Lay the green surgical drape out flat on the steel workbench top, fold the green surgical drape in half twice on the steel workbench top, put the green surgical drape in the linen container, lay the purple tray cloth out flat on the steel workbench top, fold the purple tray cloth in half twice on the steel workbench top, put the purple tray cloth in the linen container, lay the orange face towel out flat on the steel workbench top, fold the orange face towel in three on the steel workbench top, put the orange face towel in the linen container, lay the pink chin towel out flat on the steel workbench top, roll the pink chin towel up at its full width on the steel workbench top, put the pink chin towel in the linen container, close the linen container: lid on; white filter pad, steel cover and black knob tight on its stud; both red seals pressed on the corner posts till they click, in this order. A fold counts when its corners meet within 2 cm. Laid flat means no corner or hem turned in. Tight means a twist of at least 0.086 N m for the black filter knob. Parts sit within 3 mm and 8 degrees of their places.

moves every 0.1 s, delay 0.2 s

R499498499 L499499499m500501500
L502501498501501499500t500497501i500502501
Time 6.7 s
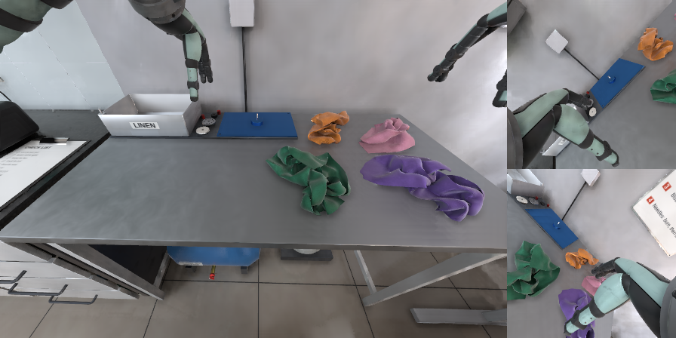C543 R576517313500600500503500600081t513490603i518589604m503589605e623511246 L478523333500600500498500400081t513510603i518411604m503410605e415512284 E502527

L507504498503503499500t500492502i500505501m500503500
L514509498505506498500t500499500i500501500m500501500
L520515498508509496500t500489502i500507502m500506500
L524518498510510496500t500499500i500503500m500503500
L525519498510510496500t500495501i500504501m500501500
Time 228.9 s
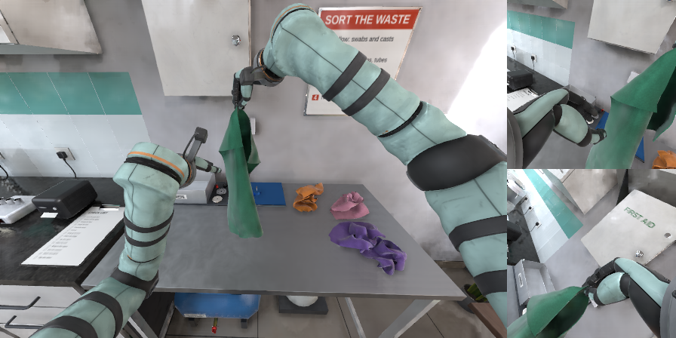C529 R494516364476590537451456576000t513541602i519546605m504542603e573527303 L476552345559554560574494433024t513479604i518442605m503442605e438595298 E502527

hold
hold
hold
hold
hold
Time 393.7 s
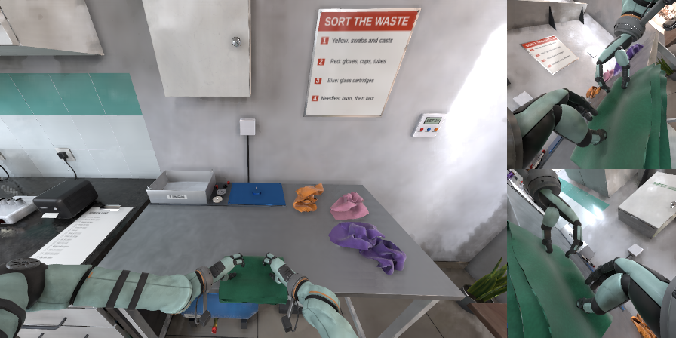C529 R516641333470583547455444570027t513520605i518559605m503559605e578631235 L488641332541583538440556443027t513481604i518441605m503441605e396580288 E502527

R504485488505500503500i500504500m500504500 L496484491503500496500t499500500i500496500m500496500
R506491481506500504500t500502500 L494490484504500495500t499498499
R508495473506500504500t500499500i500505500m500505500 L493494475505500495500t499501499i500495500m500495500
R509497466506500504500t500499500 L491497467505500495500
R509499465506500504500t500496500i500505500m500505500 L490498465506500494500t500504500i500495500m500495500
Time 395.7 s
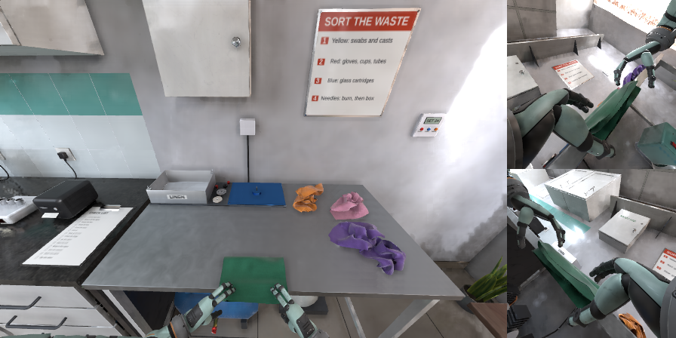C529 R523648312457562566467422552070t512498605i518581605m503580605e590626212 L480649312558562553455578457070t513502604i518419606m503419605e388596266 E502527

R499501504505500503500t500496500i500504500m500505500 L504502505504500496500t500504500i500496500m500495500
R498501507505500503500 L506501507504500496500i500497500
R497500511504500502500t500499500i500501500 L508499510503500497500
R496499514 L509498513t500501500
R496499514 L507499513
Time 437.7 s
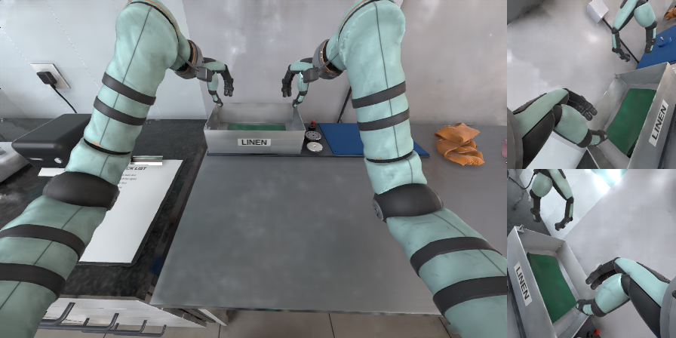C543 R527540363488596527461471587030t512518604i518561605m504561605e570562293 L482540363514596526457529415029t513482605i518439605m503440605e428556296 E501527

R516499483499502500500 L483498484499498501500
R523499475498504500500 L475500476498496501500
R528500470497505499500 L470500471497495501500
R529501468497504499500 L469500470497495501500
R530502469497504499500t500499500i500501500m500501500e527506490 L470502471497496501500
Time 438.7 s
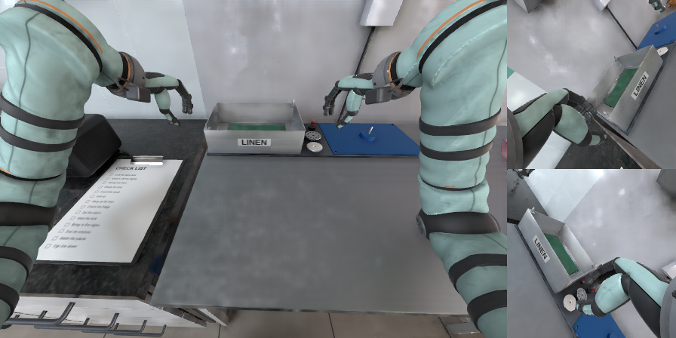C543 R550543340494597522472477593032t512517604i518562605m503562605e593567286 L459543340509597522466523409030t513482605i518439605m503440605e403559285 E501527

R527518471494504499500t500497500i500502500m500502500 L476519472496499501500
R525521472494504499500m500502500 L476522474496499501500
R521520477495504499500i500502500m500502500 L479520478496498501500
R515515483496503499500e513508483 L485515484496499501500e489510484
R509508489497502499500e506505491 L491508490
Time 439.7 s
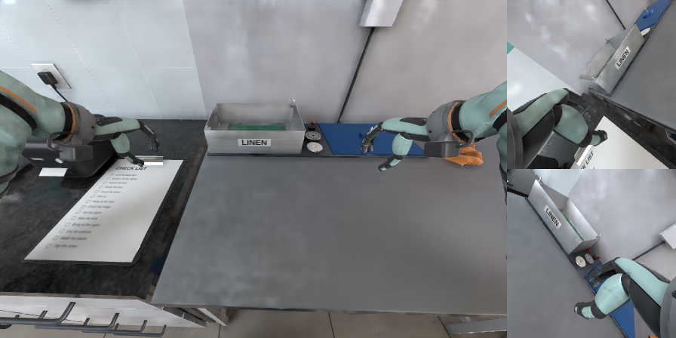C543 R568555322497599512482488598040t512513604i518565605m503566605e616569268 L443556323506599515469516406030t513482605i518439605m503440605e386566267 E501527

R501498498 L500497498e498497499
R501494498e508486492 L501493498e493484492
R500487497501500500500e516469484 L501487497e489471487
R500480496e515461481 L500481496e490464484
R500477497e511460482 L499478496e493462485
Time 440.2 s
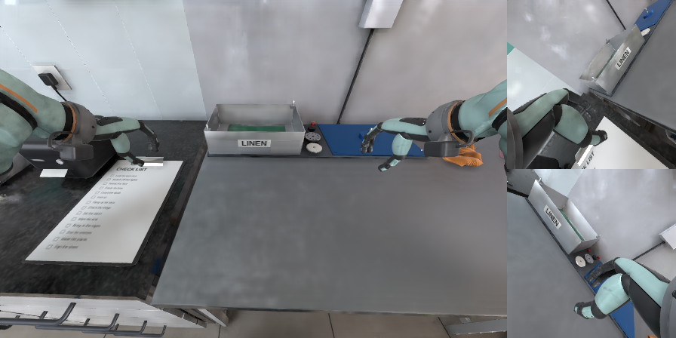C542 R568555322498599512482488598040t512513604i518565605m503566605e620564265 L443556324505599515469516406030t513482605i518439605m503440605e382560265 E501527

R500474498e508457484 L499474498501500499500e496461487
R500475499e505461487 L500474500e498464490
R500477500e502468489 L500478500e500470493
R501479500e501472490 L500480500e501474493
R500478499501500500500e500472491 L500478499e501473494
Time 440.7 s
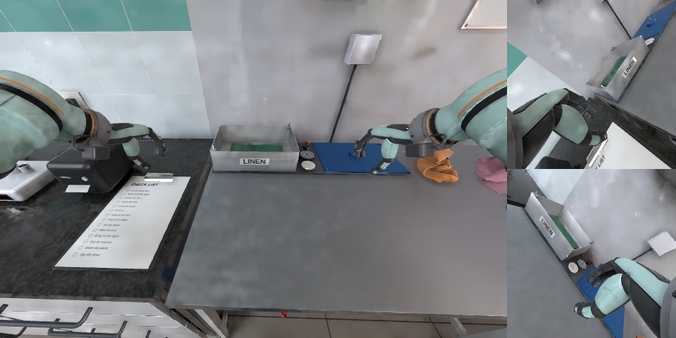C539 R568556330498599512481487597040t512513604i518565605m503566605e625558266 L443557331506599516469517406030t513482605i518439605m503440605e380556266 E501527

R500477498e500472492 L500477498e502473495
R500479499e499475494 L500479498e502476495
R500480499e499475495 L500480499e502476496
R500483499e499478495 L500482500e502479497
R500483500e498480496 L500483500e502481497
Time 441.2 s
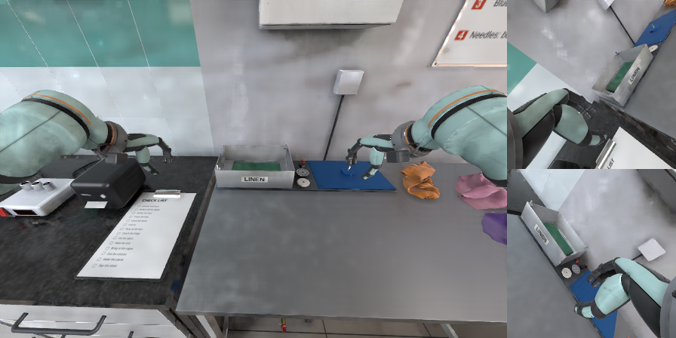C535 R568560338498599513481487597040t512513604i518565605m503566605e625556269 L443560339506598516469517407030t513482605i518439605m503440605e380555270 E501527

R500480500e498477496 L500481499e502479497
R500481499e498478496 L500481499e502479497
R500481498e498478496 L500480499e503479498
R500479499e498476496 L500479499e503477498
R500479500e498475497 L500480499e502476497
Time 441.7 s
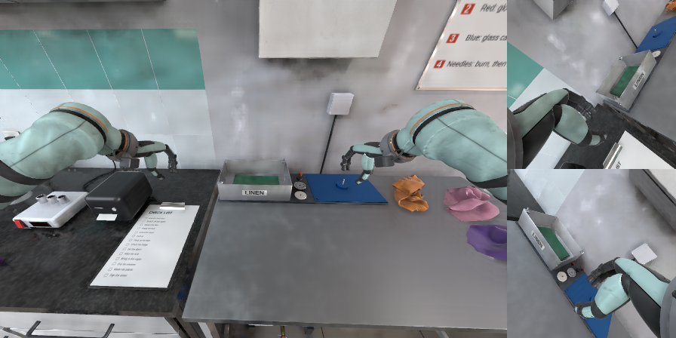C533 R568562344498599513481487597040t512513604i518565605m503566605e625555271 L443562345506598516469517407030t513482605i518439605m503440605e381555273 E501527

R500480500499500500500e498476497 L500480499500500500500e502477498
R500480499e498476497 L499480500e502477498
R500480499e499476496 L500480500e502476498
R500483499e499478496 L500483499500500500500e502478498
R500488499e500481496 L500488499e501482498
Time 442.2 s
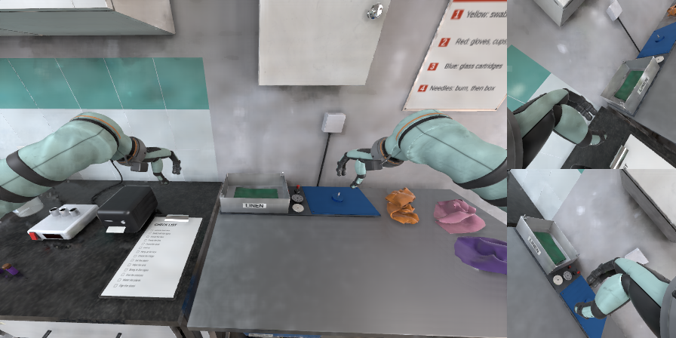C530 R568564349498599512481488597040t512513604i518565605m503566605e624554275 L443564351506599516469517406030t513482605i518439605m503440605e382554277 E501527

R500494500e500487497 Le501488499
hold
L500498500500500500500
hold
hold
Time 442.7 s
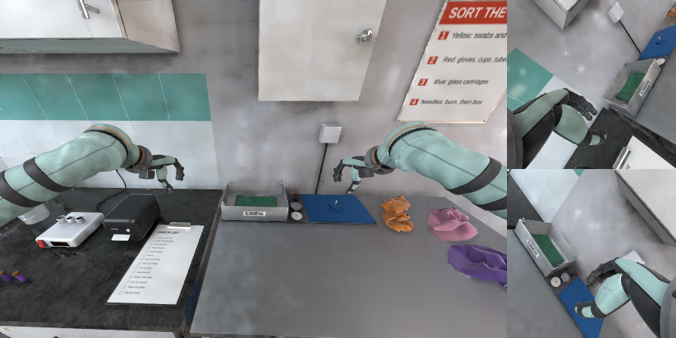C529 R568568353498599512481488597040t512513604i518565605m503566605e624552276 L443568354506599516469517406030t513482605i518439605m503440605e382553278 E501527

L500497498500500500500
L503498501
L507501507501499500500
L514506516501498500500
L521510525502498500500
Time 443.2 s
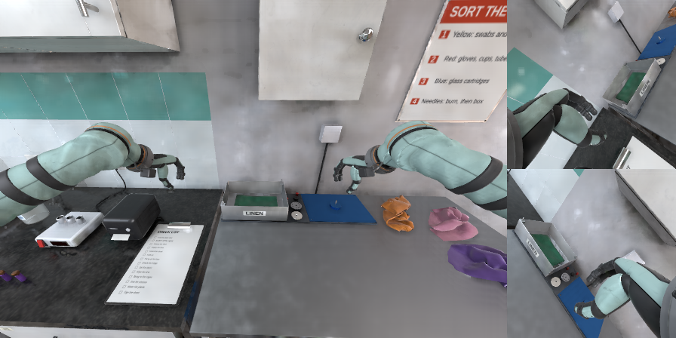C529 R568568352498599512481488597040t512513604i518565605m503566605e625552275 L444568355506599515469516406030t513482605i518439605m503440605e383553279 E501527

L525511531503497499500
L526512534503497499500
R501498498 L526512534504497500500
L526512533504497500500
L527512532504497499500
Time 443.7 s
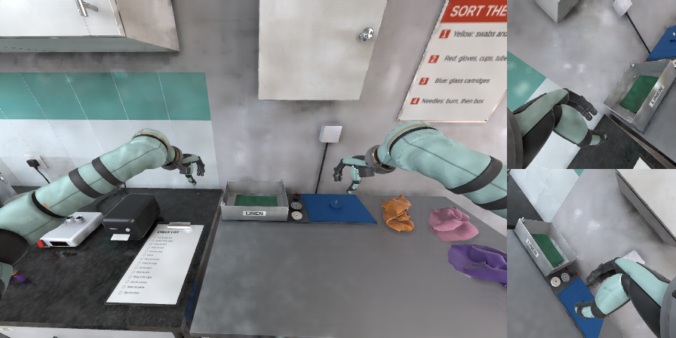C529 R568568352498599512481488598040t512513604i518565605m503566605e624552275 L456575371506598518474519405030t513482605i518439605m503440605e394559291 E501527

L527512533504497499500
L526511534504497500500
L526512534504497500500
L526512534504497499500
L526512533504497499500
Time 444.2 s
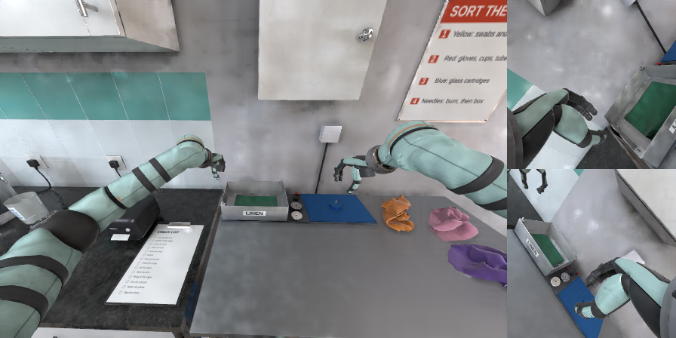C529 R569568352498599512481488597040t512513604i518565605m503566605e625552275 L470583390505597523479524405030t513482605i518439605m503440605e414564303 E501527

L522510528504497500500
L515506520503498500500
L508503511
L502500503502499500500
hold
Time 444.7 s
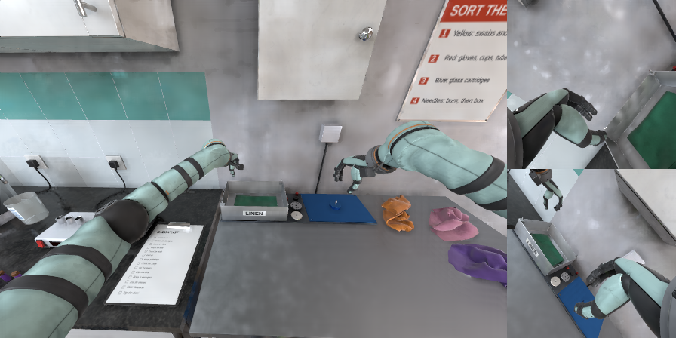C529 R568568352498599512481488597040t512513604i518565605m503566605e624552275 L482589406505596527483528405030t513482605i518439605m503440605e437563309 E501527

hold
hold
hold
hold
hold
hold
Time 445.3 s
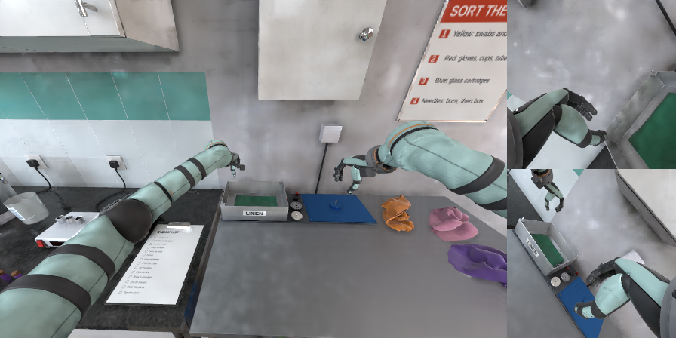C529 R569568352498599512481488597040t512513604i518565605m503566605e624552275 L482589407505596529484529406030t513482605i518439605m503440605e438563309 E501527

L498498499
hold
hold
L496496491500501500500
L491493483500502500500
L485489473500503499500
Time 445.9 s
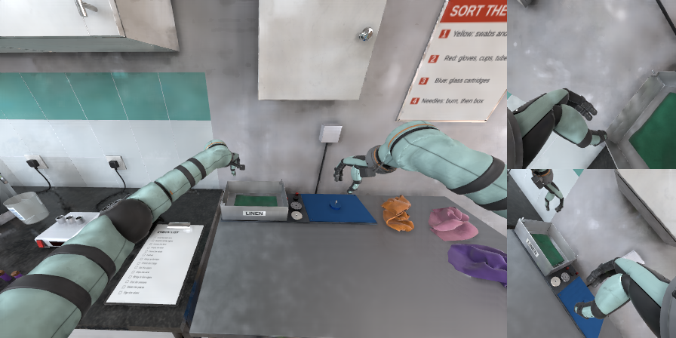C529 R569568352498599512481488597040t512513604i518565605m503566605e624552275 L482589407505596529484529406030t513482605i518439605m503440605e438563309 E501527

L481486465500504499500
L479485462500505500500
L479485462499505500500e460498486
L479485462499505500500e462495485
L480486462499505500500e465495483
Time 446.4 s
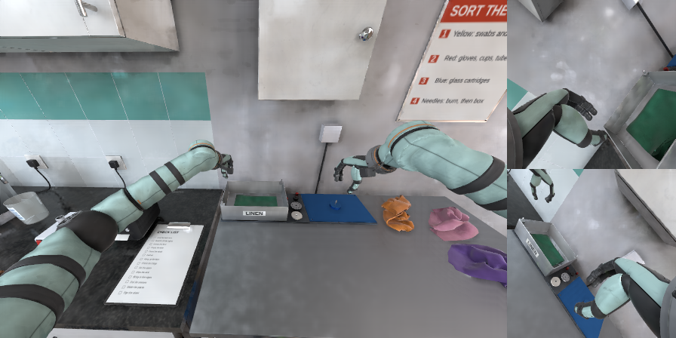C529 R569568352498599512481488597040t512513604i518565605m503566605e625552275 L475584392507595530478530407030t513482605i518439605m503440605e418567304 E501527

L480486463499505500500
L480485463499505500500
L480485462498505500500
L480485461498505500500
L480486461499505500500
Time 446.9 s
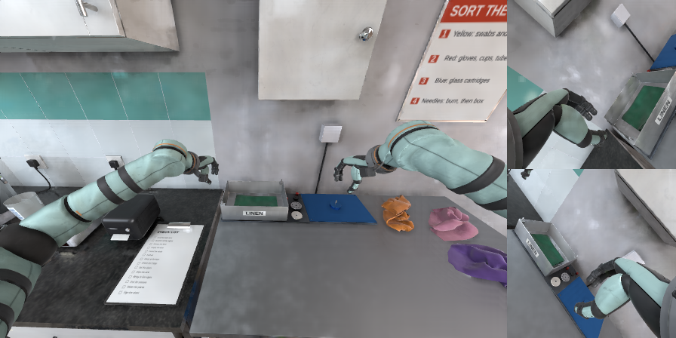C529 R569568352498599512481488597040t512513604i518565605m503566605e625552275 L463576370509595529469530410030t513482605i518439605m503440605e395563291 E501527

L481486464499505500500
L485489471499504500500
L490492480
L495495490499501500500
hold
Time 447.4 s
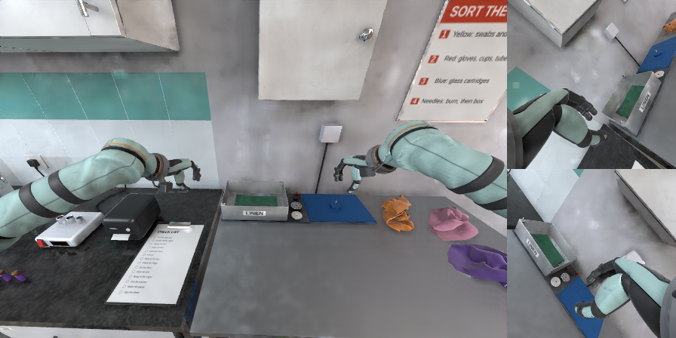C529 R569567352498599512481488597040t512513604i518565605m503566605e625552275 L455570353511595528462530412030t513482605i518439605m503440605e384558280 E501527

hold
hold
hold
B499495500
B496487500
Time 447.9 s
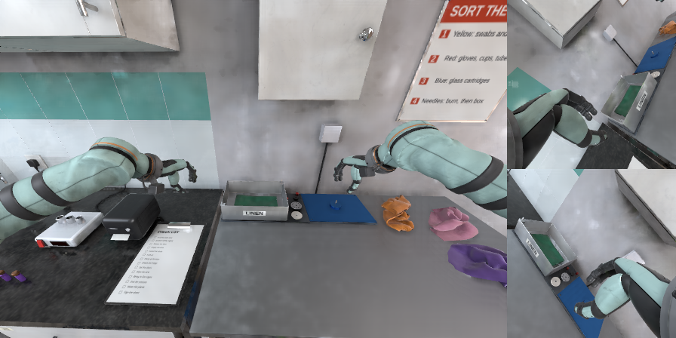C529 R569568352498599512481488597040t512513604i518565605m503566605e625552275 L453569351512596526461529412030t513482605i518439605m503440605e382556278 E501527

R503499498 B494478500
B492469500
B489460500
B487453500
B486447500
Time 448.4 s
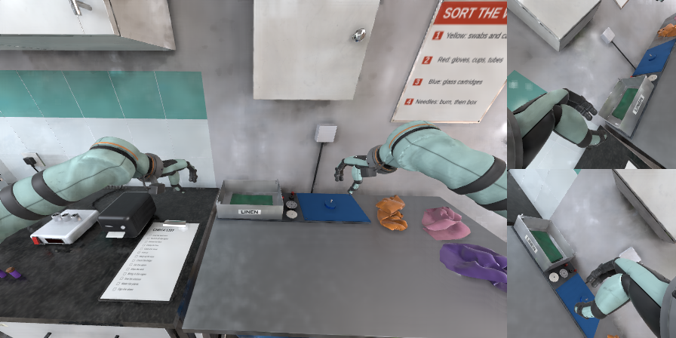C529 R570567352498599512481488598040t512513604i518565605m503566605e629552273 L454569351512596526461529412030t513482605i518439605m503440605e387556277 E501527

B485442500
B484439499
B483436499
B482435500
B482435500
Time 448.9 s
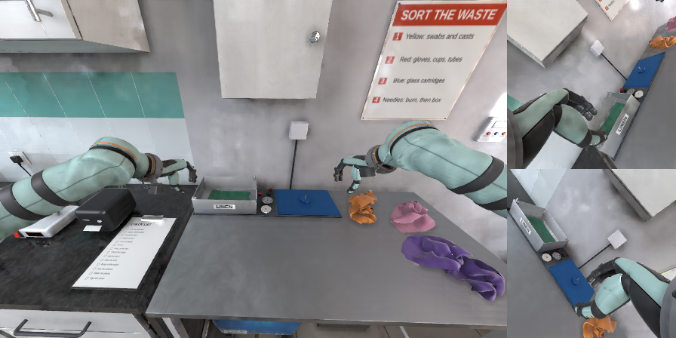C529 R569567352498599512481488597040t512513604i518565605m503566605e625552275 L453569351512596526461529412030t513482605i518439605m503440605e383556278 E501527

B483436500
B484439500
B485444500
B487450500
B488457500
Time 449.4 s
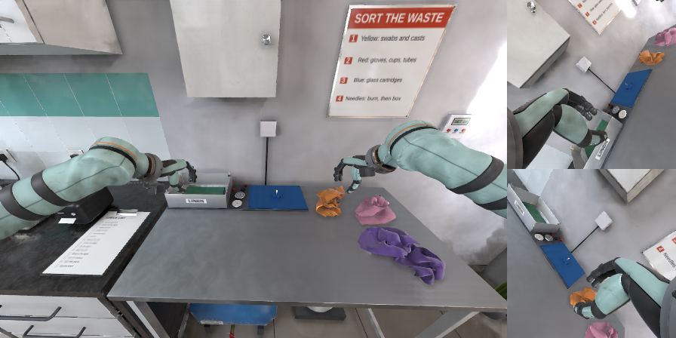C529 R568568352498599512481488597040t512513604i518565605m503566605e624552276 L453569351511596527461529412030t513482605i518439605m503440605e381556278 E501527

B490464500
B493472499
B495481499
B497491500
hold
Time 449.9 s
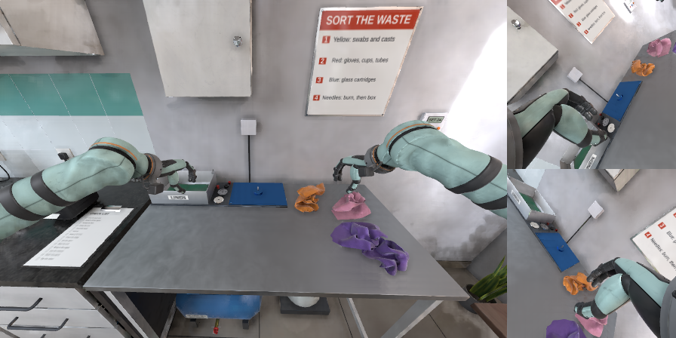C529 R568568353498599512481488597040t512513604i518565605m503566605e623552276 L453569351511596527461529412030t513482605i518439605m503440605e381557278 E501527

hold
hold
hold
hold
R509504495502500501500
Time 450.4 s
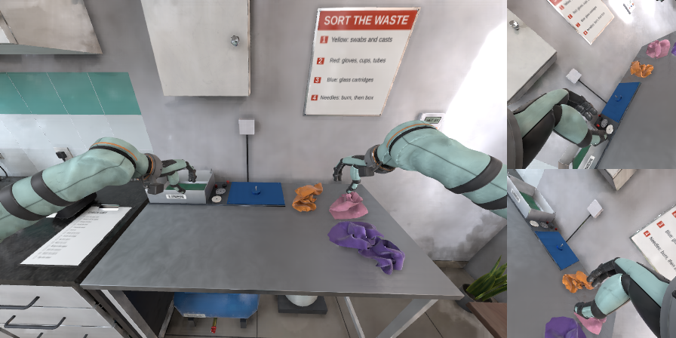C529 R569567352498599512481488597040t512513604i518565605m503566605e626552275 L454569351512596526461529412030t513482605i518439605m503440605e383556278 E501527

R514510491504500501500
R519518487507500501500
R525525484510501502500
R529529483511501502500
R529531484511500502500
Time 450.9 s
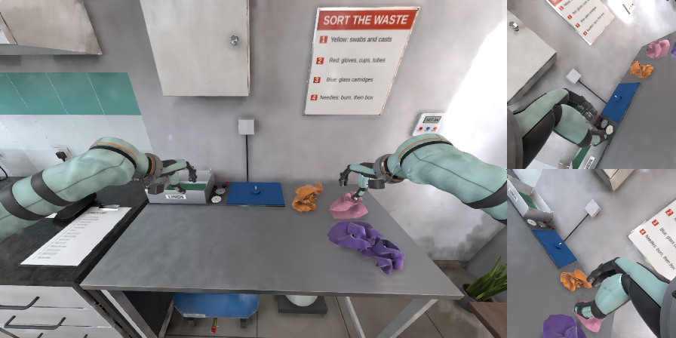C529 R574572349497598518482481597040t512513604i518566605m503566605e629554267 L453569351512596526461529412030t513482605i518439605m503440605e382556278 E501527

R528533487511500502500
R526534490510500502500
R523535492510501502500
R522535494511501502500t500502500i500498500m500498500
R521536495510502501500t501505500i500497500
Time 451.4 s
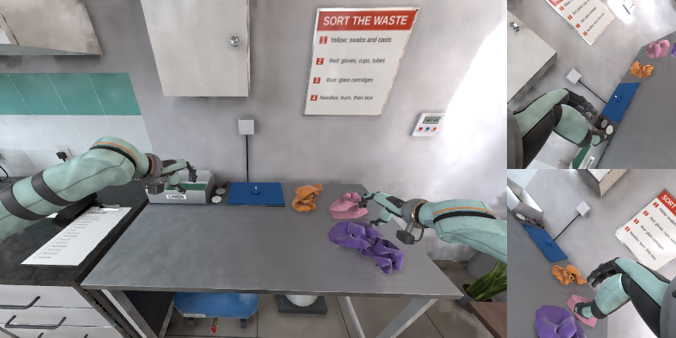C529 R589590343493592539484461591040t512513604i518566605m503566605e637557243 L453569351512596527461529412030t513482605i518439605m503440605e382556279 E501527

R520537496509504501500t500502500i500498500m500498500
R518538498510504501500t500502500i500498500
R517540499510504501500t501507499i500495499m500497499
R516540501510504501500t500504500i500495500m500495500
R515538502509504501500i500497500m500498500
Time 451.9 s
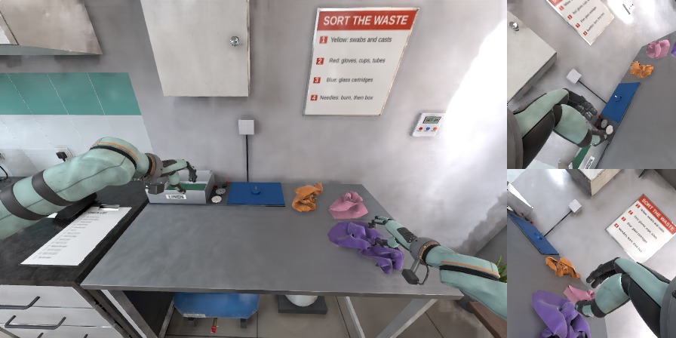C529 R602612342492581557490442581034t513516604i518563605m503563605e632587228 L453569351512596526461529412030t513482605i518439605m503440605e382557278 E501527

R510531501507504500500t500499500m500499500
R505521501505503500500t500501500i500499500m500499500
R502509500t500508498i500495499m500497499
R500501499t500501500i500499500m500499500
Rt500506499i500495499m500498499
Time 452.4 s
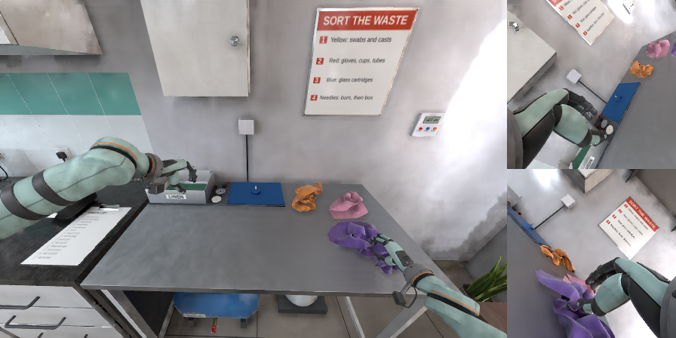C529 R608629343494574568495432573027t513520604i518559605m503560605e622604224 L453569351511596526461529412030t513482605i518439605m503440605e382556278 E501527

Rt500497501i500502500m500499500
Rt500502500i500499500
Rt500496501i500503501m500500501
R500498500
R500497501
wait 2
